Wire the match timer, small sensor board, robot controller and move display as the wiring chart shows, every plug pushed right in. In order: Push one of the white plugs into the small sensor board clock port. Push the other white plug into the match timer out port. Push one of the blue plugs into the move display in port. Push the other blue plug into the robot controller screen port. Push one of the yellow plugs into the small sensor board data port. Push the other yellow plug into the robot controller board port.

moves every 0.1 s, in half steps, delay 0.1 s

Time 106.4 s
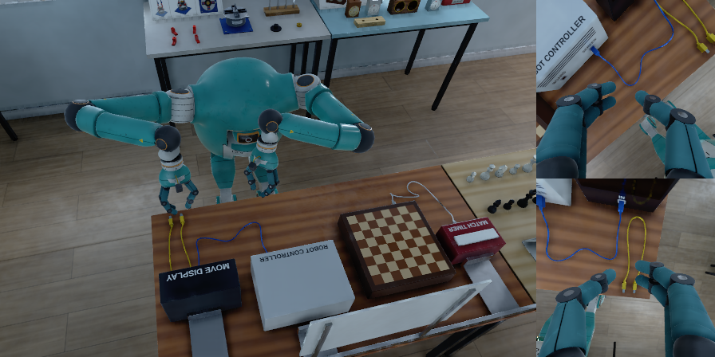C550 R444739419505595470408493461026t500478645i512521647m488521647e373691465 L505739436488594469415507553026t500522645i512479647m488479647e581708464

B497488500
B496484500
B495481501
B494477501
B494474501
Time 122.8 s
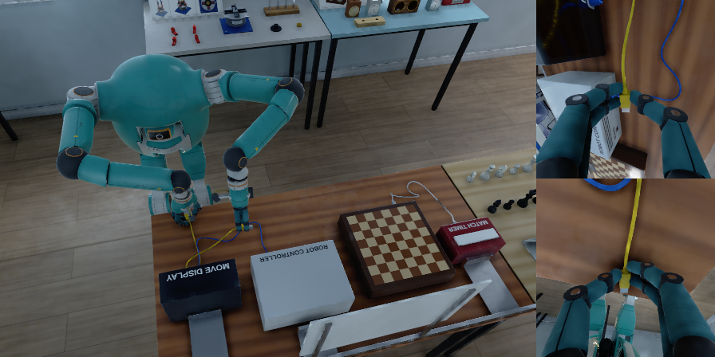C550 R440783438497600505417501444007t500487645i512509646m488512647e370707434 L493754414508593464494536593007t500513645i512489645m488487646e528690498

R495428492496454494500 L504464556509550481500
R493422488494442492500 L504458564511554479500
R491426487494434492500 L506454570513556479500
R491432485492434493500 L507450576513560479500
R491438485492434495500 L505448580513562481500
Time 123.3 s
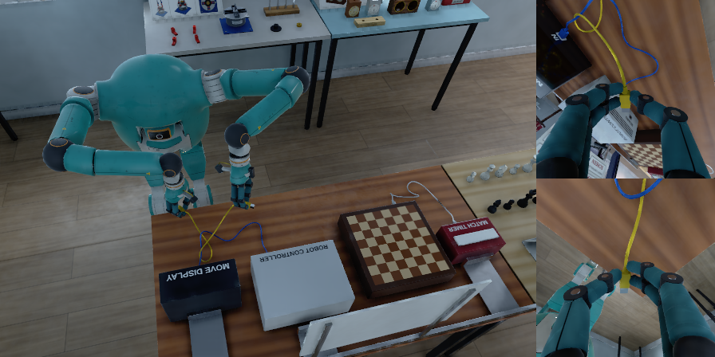C550 R438764434503600498457500410007t500487645i512509646m488512647e363699435 L494742432508595469547524585007t500513645i512489645m488487646e533687510

R491444485490434497500e476472506 L505450580515562481500
R491448483490434497500 L507450578517562483500e509492550
R491448483488434497500 L507452576517560485500
R489448483488432499500 L504454568515556487500
R489452483486432501500 L504462558515552487500
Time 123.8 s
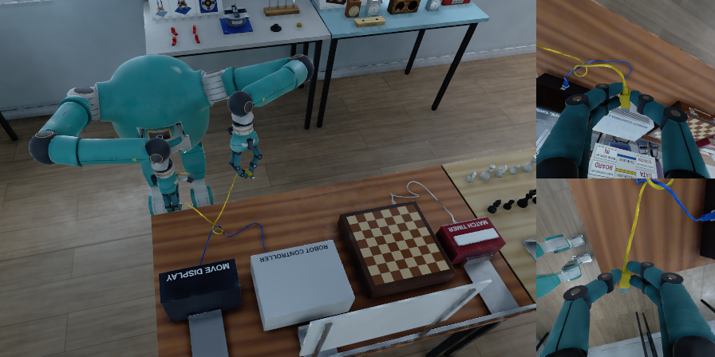C550 R436749430509599491518489402007t500487645i512509646m488512647e356693436 L495729453507597477588505548007t500513645i512489645m488487646e537687524

R491454481486430501500 L503468546513546489500
R489454481484428503500 L502474538512540493500
R489458483484430503500e480484505 L502484526508528495500
R489458483484432505500 L501490514504516496500
R491460483482434505500 L500496506502508498500
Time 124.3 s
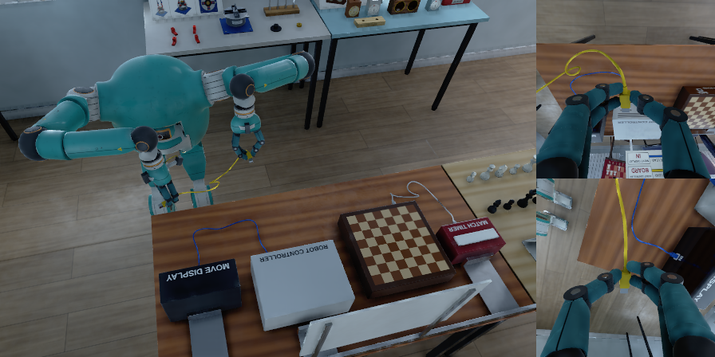C550 R433738426514598484568479430007t500487645i512509646m488512647e352691436 L496724462506598482598497519007t500513645i512489645m488487646e537687527

R491464483482434507500
R491468483482434507500
R491468483482436507500
R489470485481436509500e484488505
R491472485479436511500
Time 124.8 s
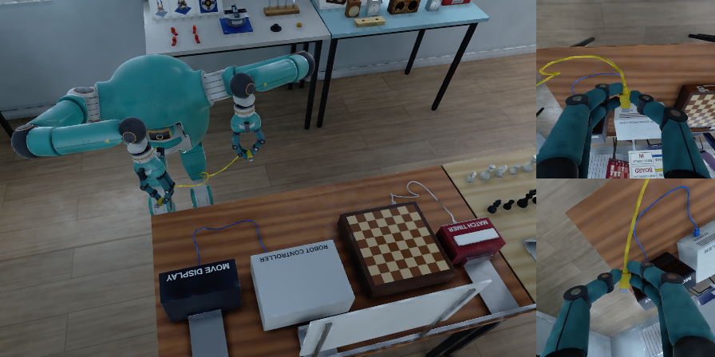C550 R430729421519596477596477485007t500487645i512509646m488512647e347690437 L496723462506598482599497517007t500513645i512489645m488487646e537687527

R493474486479438511500
R493480488483446509500
R495486492486460507500
R498494496490474505500
R500498500496488502500
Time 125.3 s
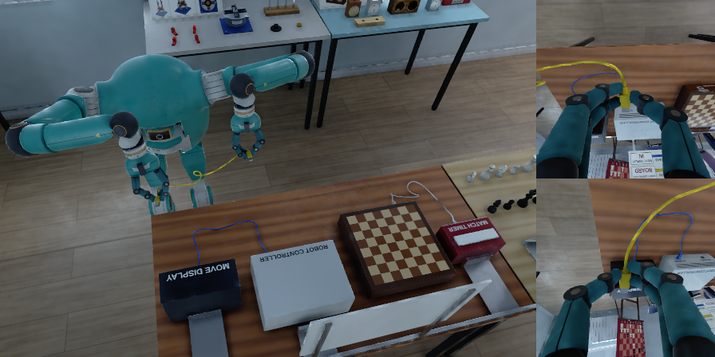C550 R429723418523593472593488534007t500487645i512509646m488512647e344688438 L496723462506598482598497517007t500513645i512489645m488487646e537687527

hold
R500500500500500500500
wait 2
B500502500
B501505500
B502508500
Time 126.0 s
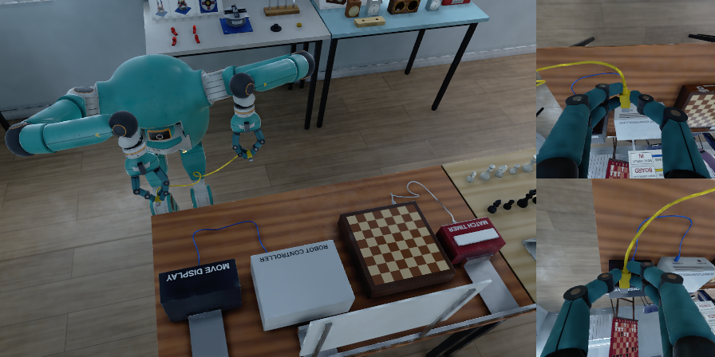C550 R429723418523593471592488537007t500487645i512509646m488512647e344688438 L496723462507598482598496517007t500513645i512489645m488487646e538687527

R502500500 B502511500
B503514500
B503518500
B504521500
B504523500
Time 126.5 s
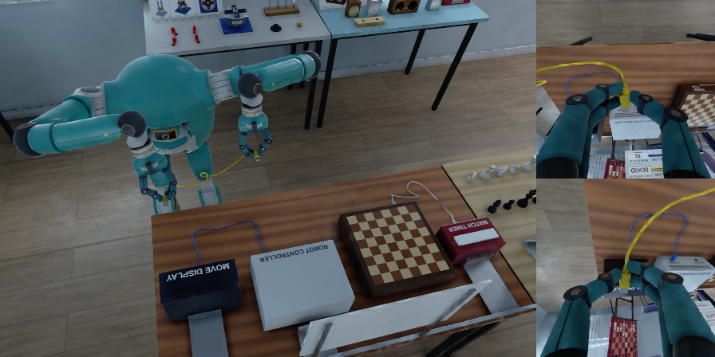C550 R435723418523593471592488537007t500487645i512509646m488512647e350688438 L502723463507598482598496517007t500513645i512489645m488487646e544687528

B505525501
B506528501
B506531500
B506533500
B506534500
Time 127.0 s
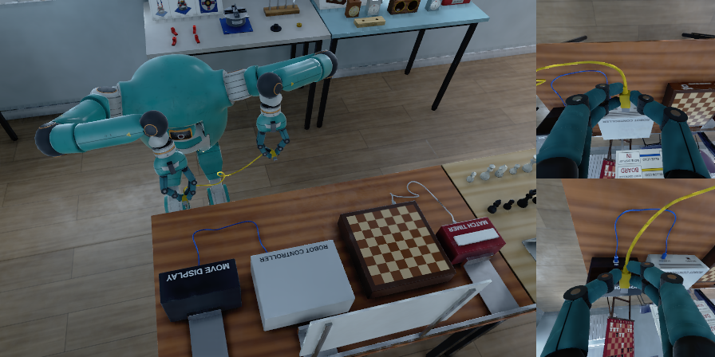C550 R450723419523593471592488537007t500487645i512509646m488512647e365688438 L517723463507598482598496517007t500513645i512489645m488487646e559687528

B507536500
B507537500
B507538501
B508539501
B508540500
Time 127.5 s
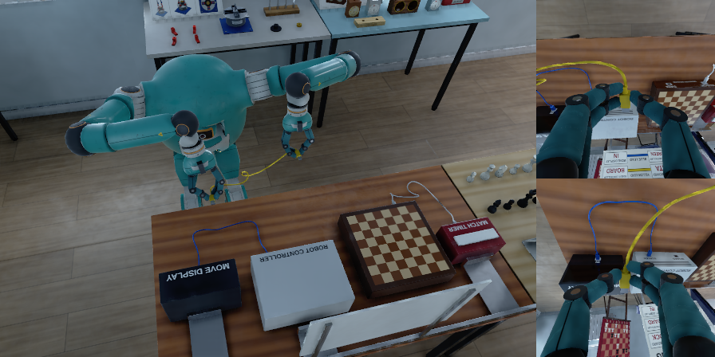C550 R470723420523593471592488538007t500487645i512509646m488512647e385688439 L537723464507598482598497517007t500513645i512489645m488487646e579687530

B508540500
B507540500
B507539501
B507538500
B507538500
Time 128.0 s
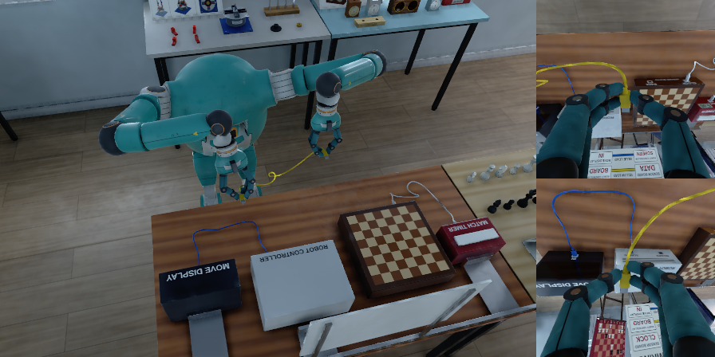C550 R494723421523593471592488538007t500487645i512509646m488512647e411688440 L561723466507598482598497517007t500513645i512489645m488487646e605687531

B507537500
B507535501
B507533501
B506532500
B506530500
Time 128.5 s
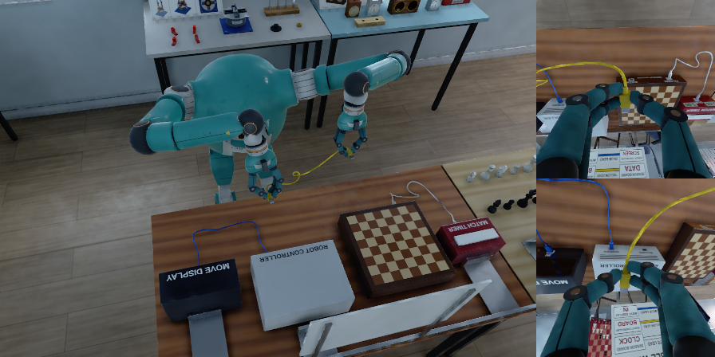C550 R512723422523593471592488538007t500487645i512509646m488512647e427688441 L579723467507598482598497517007t500513645i512489645m488487646e620687532

B505527500
B505524500
B504522500
B504520500
B503517500
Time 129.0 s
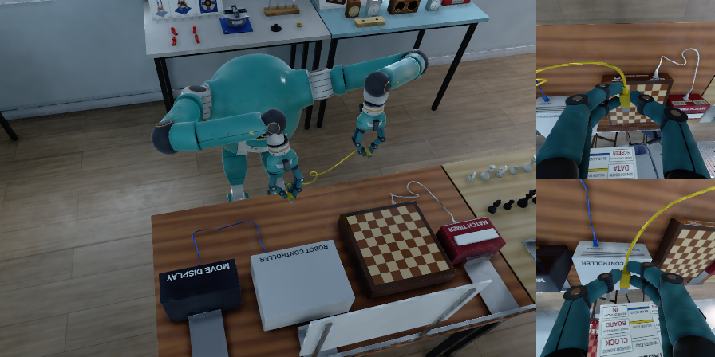C550 R527723422523593472592488538007t500487645i512509646m488512647e441688442 L593723467507598482598497517007t500513645i512489645m488487646e635687532

B502513500
B502510500
B501506500
B501503500
hold
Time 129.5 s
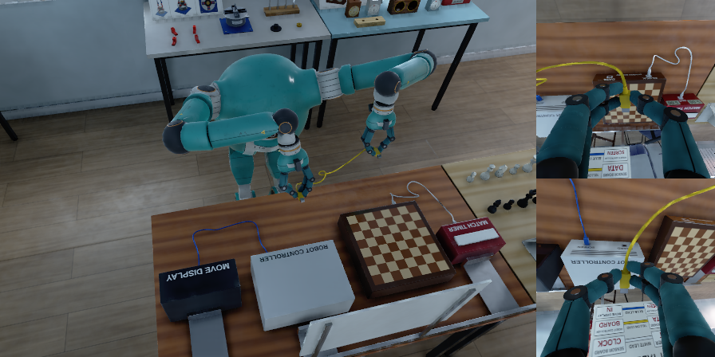C550 R533723423523593472592489538007t500487645i512509646m488512647e448688442 L600723468506598482598497517007t500513645i512489645m488487646e642687533

hold
hold
hold
hold
R502506500502500500500 L498506500
R502516500504500502500 L496512498
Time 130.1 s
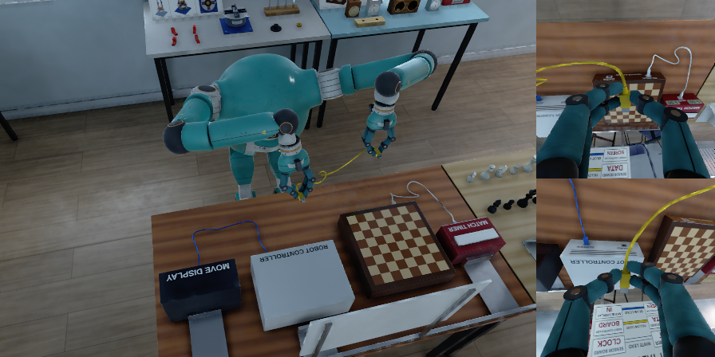C550 R534723423523593472592488538007t500487645i512509646m488512647e448688442 L600723467507598482598497517007t500513645i512489645m488487646e642687533

R506534500506500504500 L492528495500500502500
R510552497508500505500 L488546493
R514572497512500505500 L481566489498502504500
R516588497514500505500 L477578487
R520602497514500505500e521544487 L475586486498502504500
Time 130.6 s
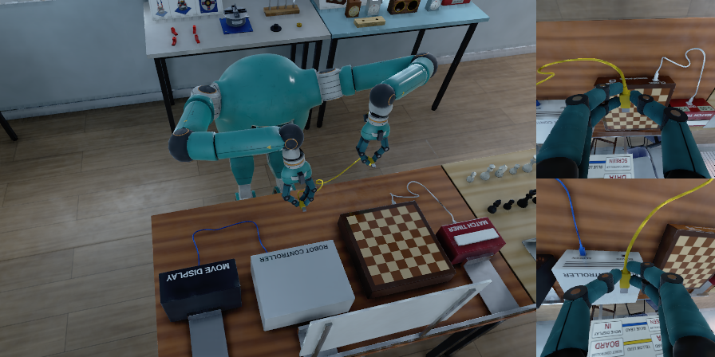C550 R537739422519596481592489537007t500487645i512509646m488512647e452697439 L596738465505598482599498517007t500513645i512489645m488487646e642689531

R520606497514500507500 L473590486498500504500e501510478
R518608497514500507500 L475590488498500504500e498508474
R518604497514500505500 L475588488498502504500
R514598497514500505500 L475592488500502506500
R514580497510500505500 L475590488
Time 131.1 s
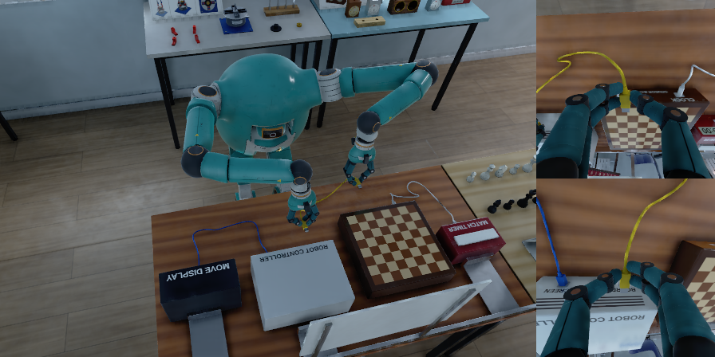C550 R541765421514599493593489535007t500487645i512509646m488512647e458707436 L590760461502598481599501516007t500513645i512489645m488487646e642692525

R510564499508500503500 L479580491498500504500
R506550500506500502500 L484568493498500504500
R504532500504500502500 L488550495e497510478
R502518500 L492536497498500502500
R500508500 L496522498
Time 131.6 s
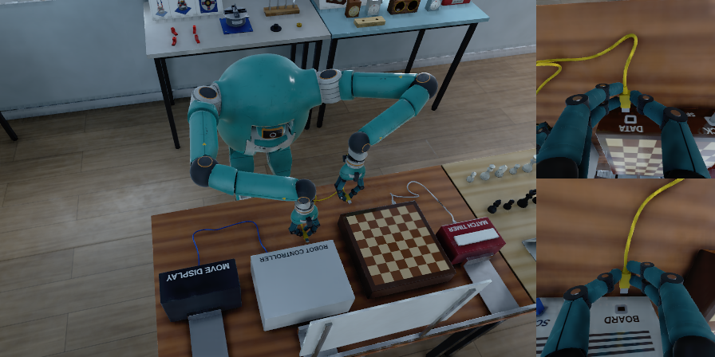C550 R543780421511599500593490534007t500487645i512509646m488512647e464718436 L586779459499598481599504516007t500513645i512489645m488487646e641698514

L498512500
L500504500
hold
hold
hold
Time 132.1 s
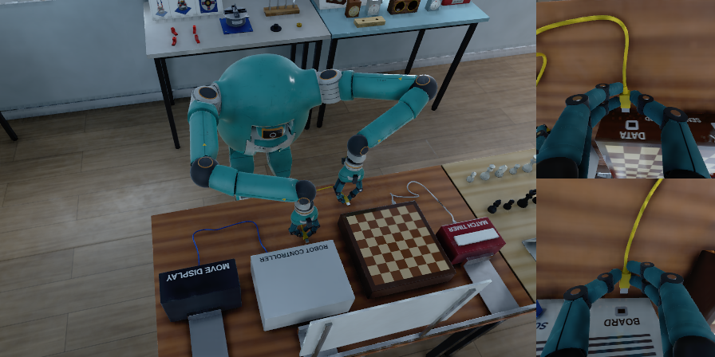C550 R543780421511599500593490534007t500487645i512509646m488512647e464718436 L585780459499598480599504516007t500513645i512489645m488487646e641698514

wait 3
R501500490 L505500490
R505500478 L511502479
R508500469 L514502473502502500500
R508498465 L516502471
R506498466502500500500 L516502469
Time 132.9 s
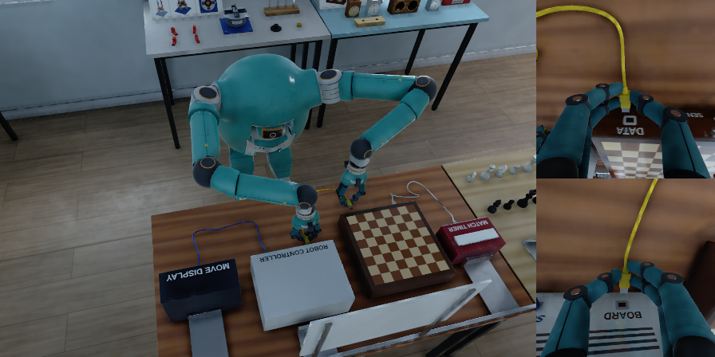C550 R544780416511599500593490534007t500487645i512509646m488512647e465718436 L588781454499598481599504516007t500513645i512489645m488487646e640699513

R506498470 L514502473
R507500478 L511500479
R503500486 L505500486
R503500490498500500500 L503500488
R503500490 L501500490
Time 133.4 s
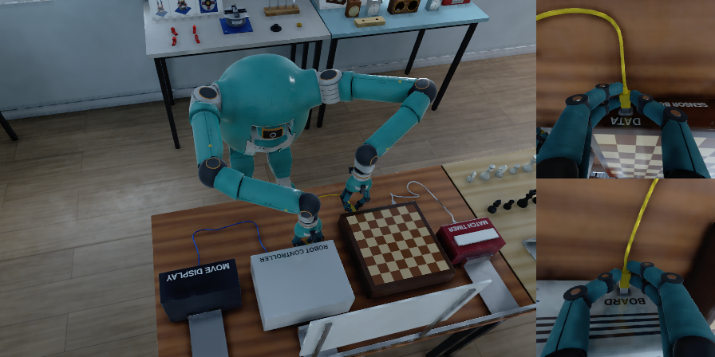C550 R545779410511599501593489534007t500487645i512509646m488512647e469719436 L591781449499598481599504516007t500513645i512489645m488487646e640699511

R503500486 L503500486
R503500482 L505500482
R505500478 L505500480
R505500478 L505498478
R504500476 L506498476
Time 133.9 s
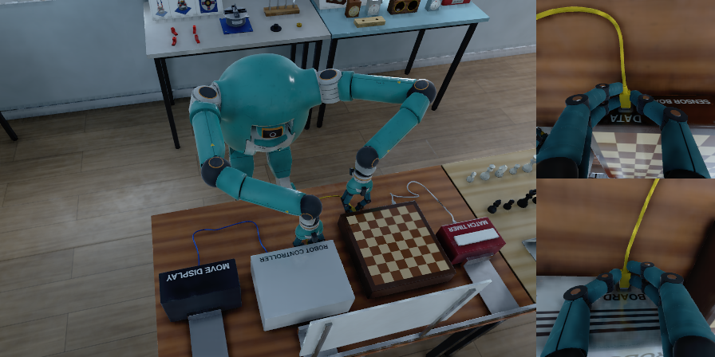C550 R546779408510599501593490535007t500486645i512509646m488511647e472720437 L591781447499598482599504516007t500513645i512489645m488487646e639700509

R504500474 L506500474
hold
hold
R501500490 L503500492
R500500498 L502498498e500490506
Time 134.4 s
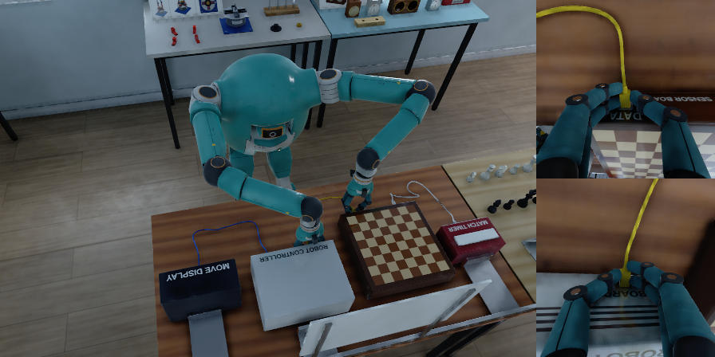C550 R546779407510599501593490535007t500486645i512509646m488512647e473720437 L591781445499598482599504515007t500513645i512489646m488487646e639700508

R498500500 L500500502
R498500504 L500500504
L500500504
hold
hold
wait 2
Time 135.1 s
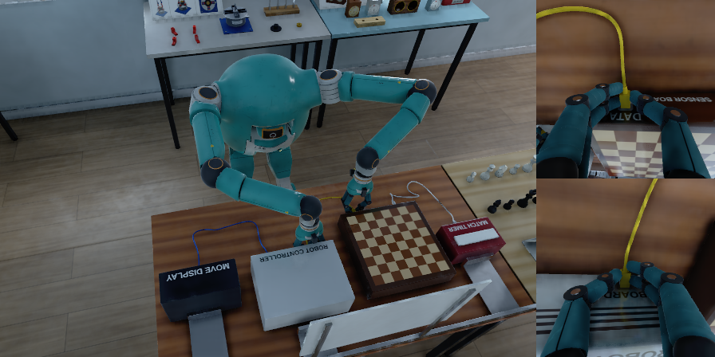C550 R546780407511599500593490534007t500487645i512509646m488512647e471720437 L591781446499598481599504516007t500513645i512489646m488487647e639699509

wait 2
Rt500516492i500489494m500486494 Lt500485493i500512496m500513495
Rt500507496i500498497m500495497 Lt500494497i500503498m500505497
Rt500496500i500508500m500505500 Lt500505500i500493500m500495499
Rt500492501i500511501m500509500 Lt500509501i500490501m500492500
Rt500491501i500512501m500509500 Lt500510501i500490501m500492500
Ri500507501 Lt500507501i500494501m500495501
Rt500497500m500502500 Lt500502500
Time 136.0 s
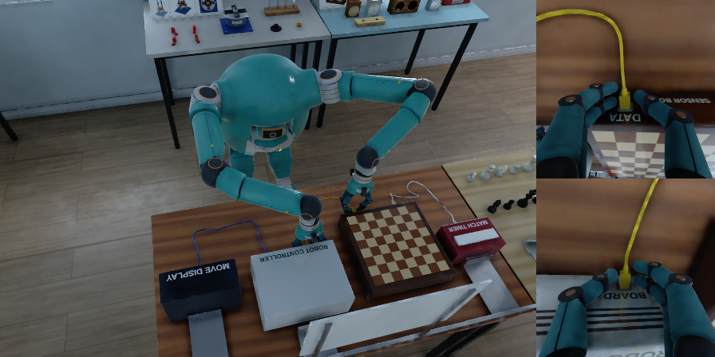C550 R546779408511599500593490534026t500478646i512521647m488521647e471720437 L591781446499598481599504516026t500522645i512479647m488479646e639699509

hold
R498496500t500501500i500499500 L500496502
R496490502 L500488502m500501500
R490476503498500500500e486476499 L498476504
R482462505494500498500 L499458508500500498500
R468446506490500497500 L497442512498500498500
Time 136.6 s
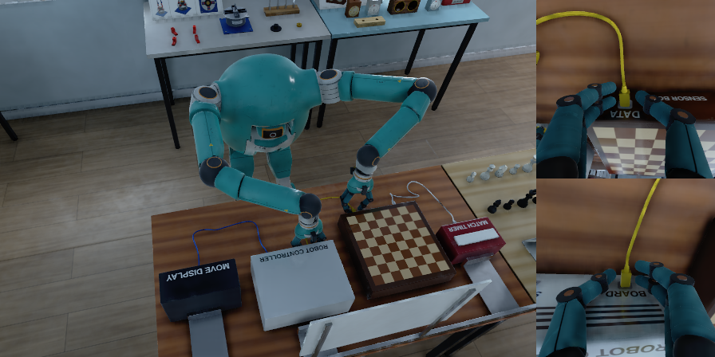C550 R544776408511599499593490534025t500478646i512521647m488521647e468716436 L591777447499598481599504516026t500522645i512479647m488479647e639697511

R454434505486500497500 L497430516498500496500
R444426504482502497500 L499420518498498496500
R436426504482502495500 L499416518498498496500
R434430502484500495500 L499414518496500496500
R434434500484500497500 L499414518496500496500
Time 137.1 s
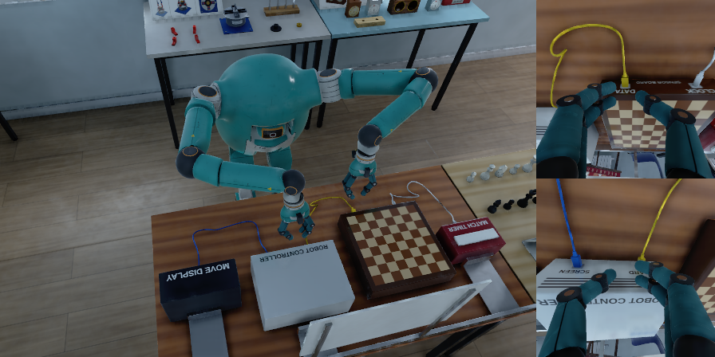C550 R530758409515598484593492535025t500478646i512521647m488521647e448705437 L591757452502598478599502516026t500522645i512479647m488479647e640691519

R434436500486502499500e431460518 L499420518498500496500e495472522
R432436500490502501500 L499428516498500496500
R434438498492500501500 L499438512498500496500
R440446498494500500500 L499452510498498496500
R450456499494500500500 L498466506498498496500
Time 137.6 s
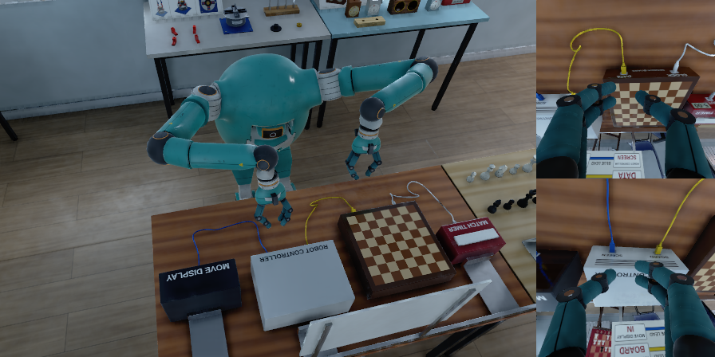C550 R514742409516595473593494535025t500478646i512521647m488521647e434698441 L590739456504597475599500516026t500522645i512479647m488479647e640687523

R460466499494502500500 L500478504498500498500
R472476498494502500500 L500490502
R484486499
R492494501
hold
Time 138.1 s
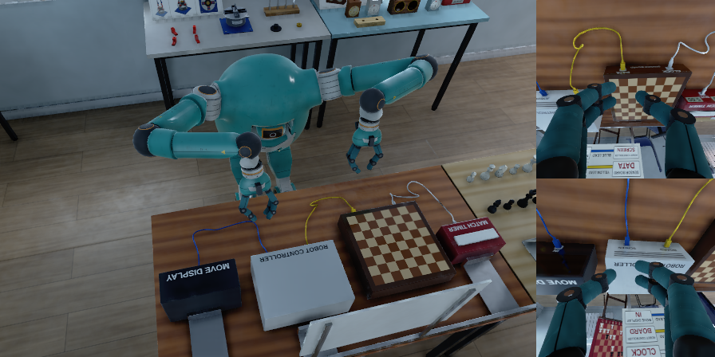C550 R505734409516593468594496535025t500478646i512521647m488521647e425695445 L590733457506596474599499516026t500522645i512479647m488479647e639685524

L500500500
R502500500498500500500
hold
R500500500
hold
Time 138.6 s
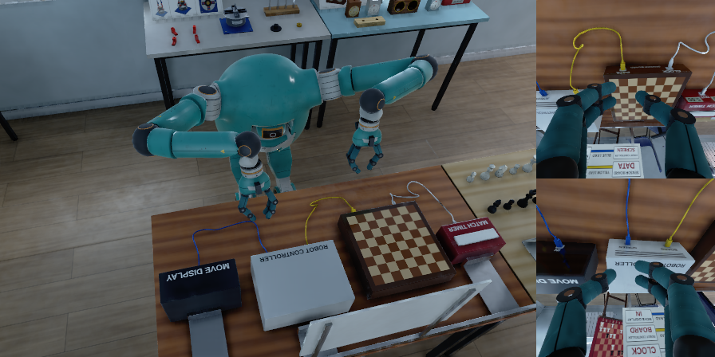C550 R504734409516593467594497535025t500478646i512521647m488521647e425695446 L590733457506596474599499516026t500522645i512479647m488479647e639685524

hold
hold
hold
hold
hold
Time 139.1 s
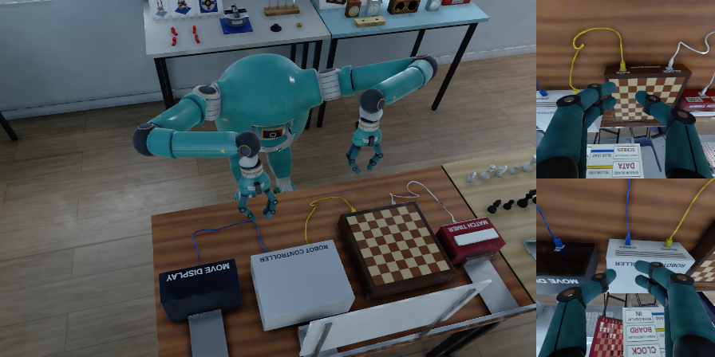C550 R504734409516593467594497535025t500478646i512521647m488521647e425695446 L590733457506596474599499516026t500522645i512479647m488479647e639685524

hold
hold
hold
hold
hold
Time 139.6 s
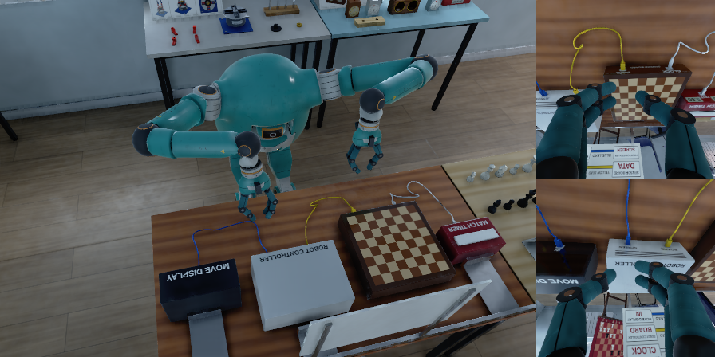C550 R504734409516593467594497535025t500478646i512521647m488521647e425695446 L590733457506596474599499516026t500522645i512479647m488479647e639685524

done
